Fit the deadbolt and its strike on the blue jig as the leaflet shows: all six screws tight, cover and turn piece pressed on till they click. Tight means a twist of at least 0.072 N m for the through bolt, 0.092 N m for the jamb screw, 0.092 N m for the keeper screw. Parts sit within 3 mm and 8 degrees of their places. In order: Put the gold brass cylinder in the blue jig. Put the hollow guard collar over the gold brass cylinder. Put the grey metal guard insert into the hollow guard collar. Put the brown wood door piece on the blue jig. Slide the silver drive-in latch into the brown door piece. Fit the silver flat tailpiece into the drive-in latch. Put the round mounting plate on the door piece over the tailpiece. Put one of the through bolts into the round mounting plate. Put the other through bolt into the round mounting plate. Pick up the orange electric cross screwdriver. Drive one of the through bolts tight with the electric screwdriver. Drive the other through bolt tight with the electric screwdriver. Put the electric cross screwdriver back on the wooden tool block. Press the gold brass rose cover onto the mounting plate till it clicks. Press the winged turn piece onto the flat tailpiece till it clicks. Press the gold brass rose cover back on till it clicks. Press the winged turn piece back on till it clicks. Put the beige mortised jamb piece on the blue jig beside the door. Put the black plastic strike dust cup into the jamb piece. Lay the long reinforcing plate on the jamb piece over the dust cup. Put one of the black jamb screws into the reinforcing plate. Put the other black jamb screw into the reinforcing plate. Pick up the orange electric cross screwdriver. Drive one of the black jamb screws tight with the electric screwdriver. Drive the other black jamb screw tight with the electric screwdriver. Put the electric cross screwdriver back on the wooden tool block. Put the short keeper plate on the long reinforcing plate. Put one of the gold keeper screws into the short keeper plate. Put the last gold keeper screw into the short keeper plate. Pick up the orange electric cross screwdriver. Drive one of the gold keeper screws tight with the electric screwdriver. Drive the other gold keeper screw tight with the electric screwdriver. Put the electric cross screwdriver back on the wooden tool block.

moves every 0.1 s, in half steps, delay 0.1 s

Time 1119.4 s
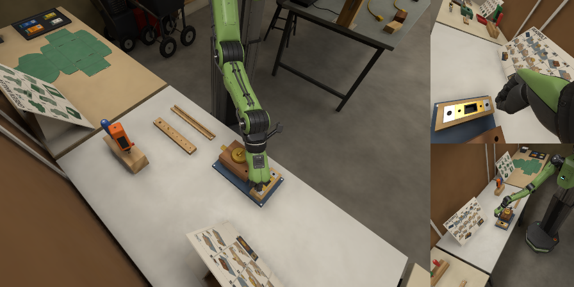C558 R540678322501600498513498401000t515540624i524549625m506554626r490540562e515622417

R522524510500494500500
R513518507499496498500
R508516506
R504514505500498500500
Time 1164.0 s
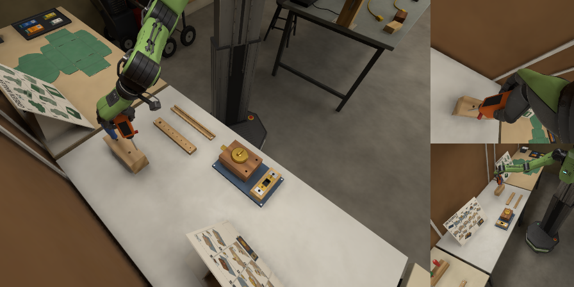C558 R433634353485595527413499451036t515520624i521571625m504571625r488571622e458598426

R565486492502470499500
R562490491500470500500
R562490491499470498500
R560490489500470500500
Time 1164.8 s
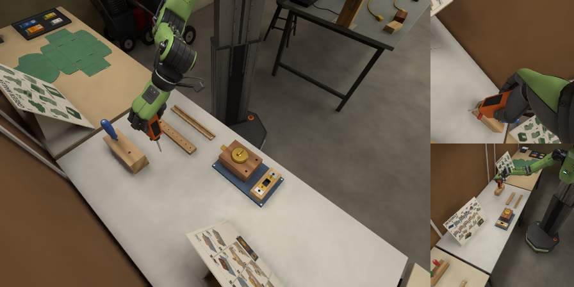C558 R456631349475595518442500419036t515520624i521571625m504571625r488571622e463605429

R557492488500470500500t503536487r500493498
R558494486500468500500
R559494481500468500500
R562494483500470500500
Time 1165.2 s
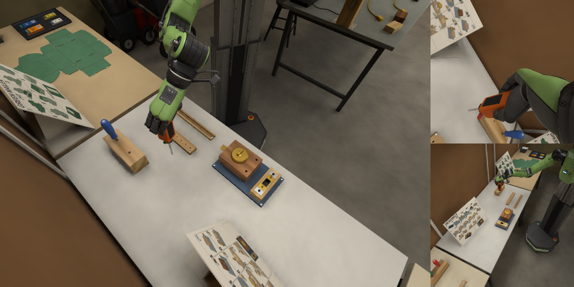C558 R466630347472595513459500409036t516520624i521571625m504571625r488571622e467607429

R564494482500470500500
R564494482500470500500
R567494479500470500500
R569494478500470500500
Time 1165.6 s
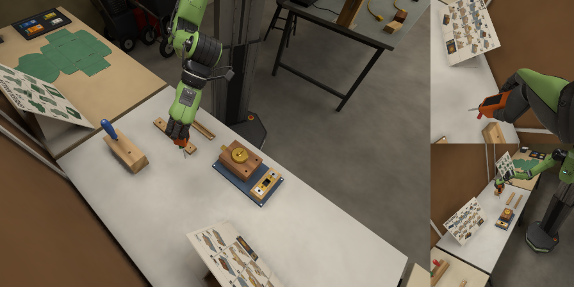C558 R479629343470595506480500402036t516520624i521571625m504571625r488571622e474610428

R570494476500470500500
R573494473500470500500
R575496472500468500500
R579496471500470500500
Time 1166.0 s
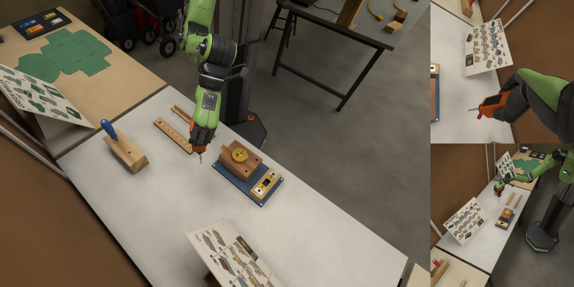C558 R495629336469595499505501400036t516520624i521571625m504571625r488571621e486612424

R581498470499470498500
R583502471497470499500
R583504471498470501500
R583506471500472500500
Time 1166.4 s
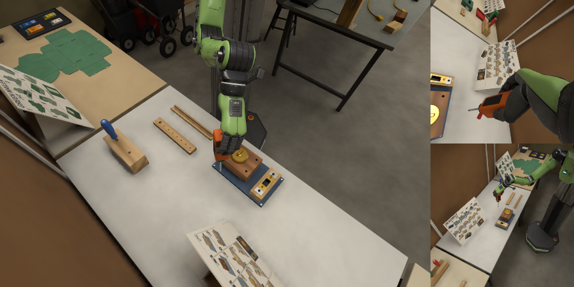C558 R512629330470595492527500404036t516520624i521571625m504571625r488571621e498611420

R584506473500474500500
R583512478500474500500
R582516482498474501500
R579520490498476501500
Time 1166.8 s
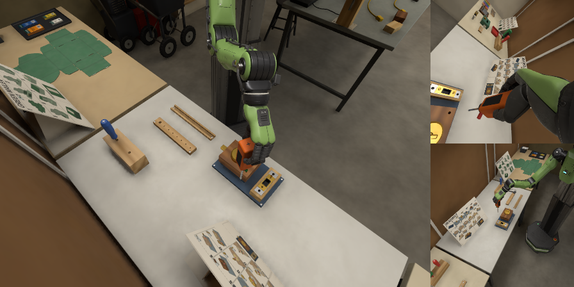C558 R529632324472595487545501411036t516521624i521571625m504571625r488571621e510608417

R574520495499480498500
R563520501500482500500
R552518506500484500500
R538516509500490500500
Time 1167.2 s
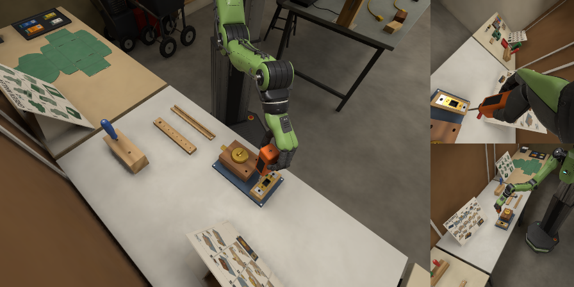C558 R542637324474595483556501417036t516521624i521571625m504571625r488571621e518607418

R526516509499494498500t500536487
R513514507
R506512505500498500500
hold
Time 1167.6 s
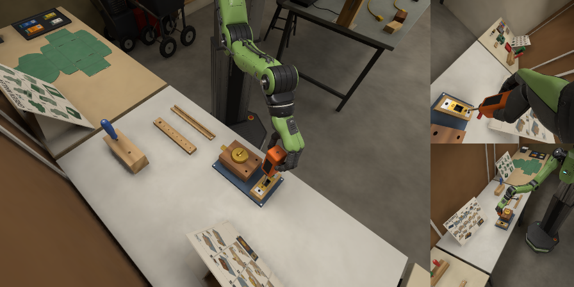C558 R546641325475595482559500419036t516521624i521571625m504571625r488571621e519608419

hold
hold
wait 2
R500498500498500501500
hold
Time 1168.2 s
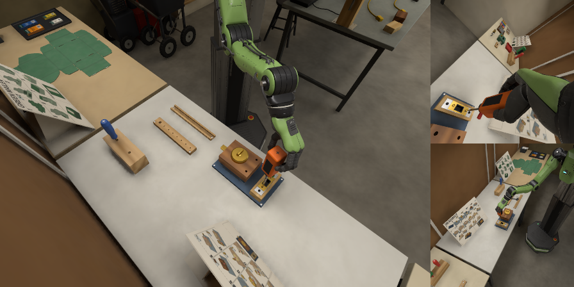C558 R546641325475595482559500419036t516521624i521571625m504571625r488571621e519608419

R498498501
hold
hold
hold
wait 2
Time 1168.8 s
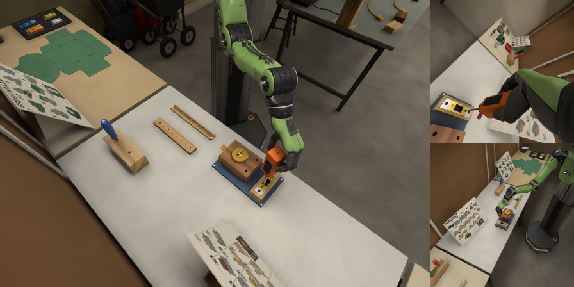C558 R546641325475595482559500419036t516521624i521571625m504571625r488571621e519608419

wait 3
R503498501501498502500
R506500500503498501500
R506504500503498501500
R504504499503498501500
R502502499
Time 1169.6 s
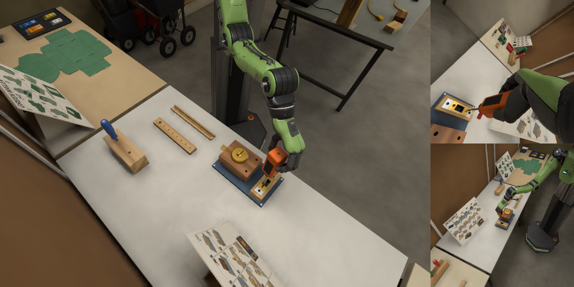C558 R547641325475595483560502420036t516521624i521571625m504571625r488571621e520608419

hold
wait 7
R500498500
hold
R497498499
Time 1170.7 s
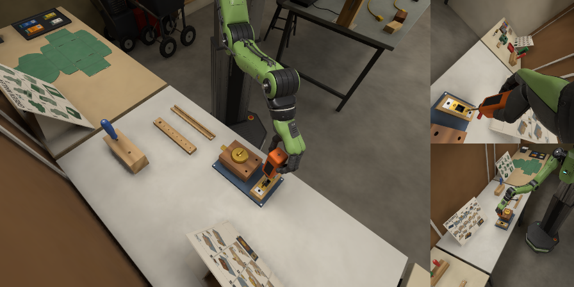C558 R547642324474595483561502420036t516521624i521571625m504571625r488571621e520607418

R498500501
hold
hold
hold
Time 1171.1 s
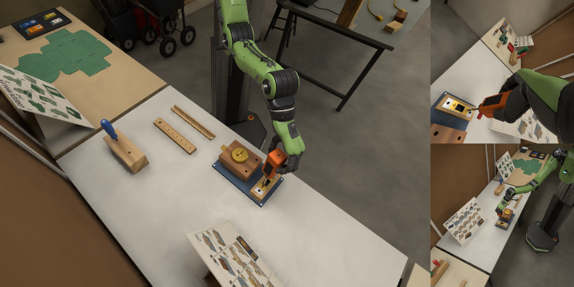C558 R547643324474595483561502420036t516521624i521571625m504571625r488571621e520607418

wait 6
R500498500
R500500500
R500502500
hold
R499502503
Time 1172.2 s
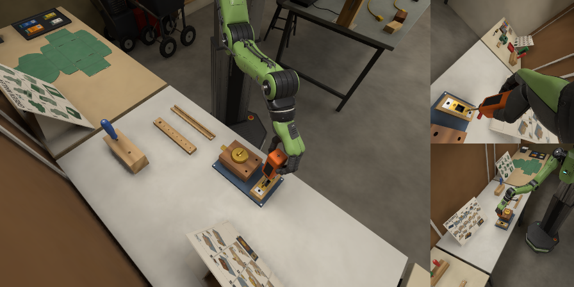C558 R547643324474595483561502420036t516521624i521571625m504571625r488571621e520607418

R499502503
R501504502
R501504502
hold
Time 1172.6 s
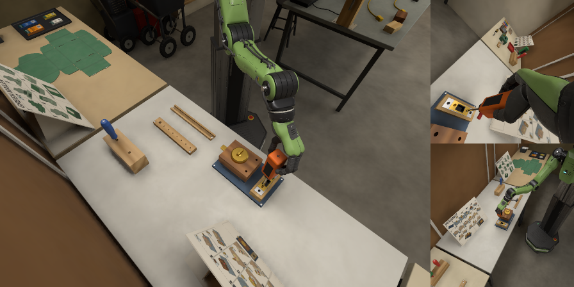C558 R547644324474595483561502420036t515521624i521571625m504571625r488571621e520607418

hold
R500506500
hold
hold
R498506501
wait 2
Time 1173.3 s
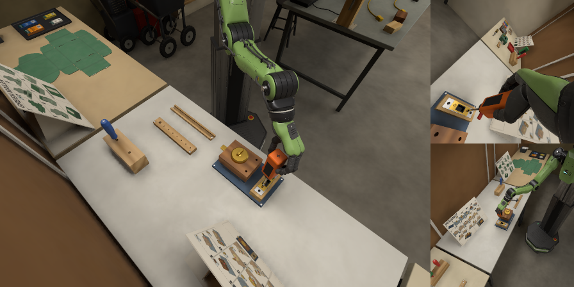C558 R547644324474595483561502420036t515521624i521571625m504571625r488571621e520607418

hold
hold
hold
hold
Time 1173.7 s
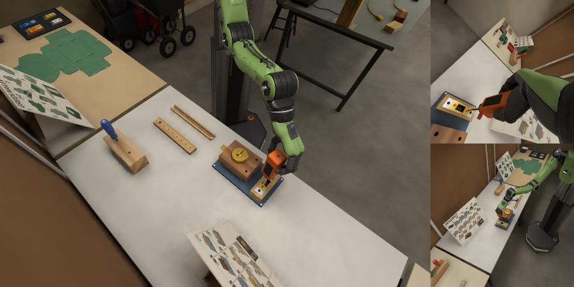C558 R547644324474595483561502420036t515521624i521571625m504571625r488571621e520607418

hold
hold
hold
hold
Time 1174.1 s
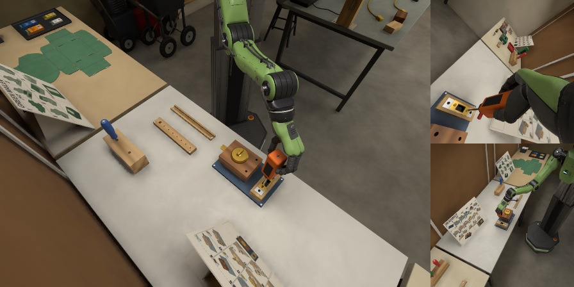C558 R547644324474595483561502420036t515521624i521571625m504571625r488571621e520608418

hold
hold
hold
hold
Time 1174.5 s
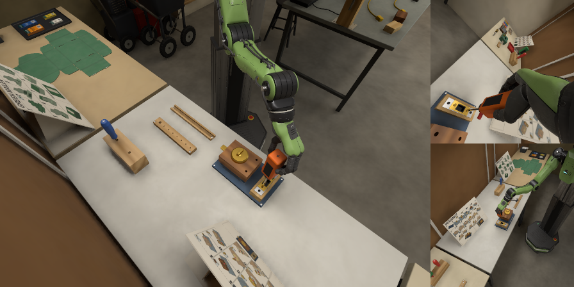C558 R547644324474595483561502420036t515521624i521571625m504571625r488571621e520608418

R500506500
hold
hold
hold
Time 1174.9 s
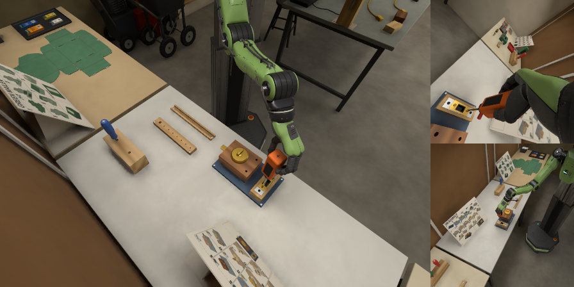C558 R547644324474595483561502420036t515521624i521571625m504571625r488571621e520607418

hold
hold
hold
hold
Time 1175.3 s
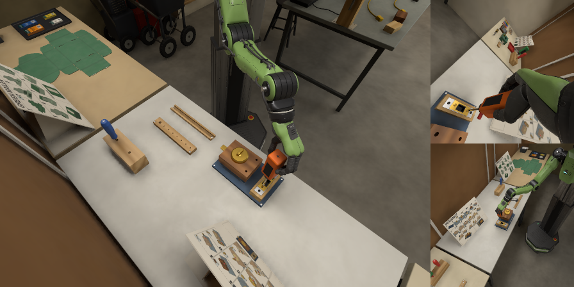C558 R547644324474595483561502420036t515521624i521571625m504571625r488571621e520607418

hold
hold
hold
hold
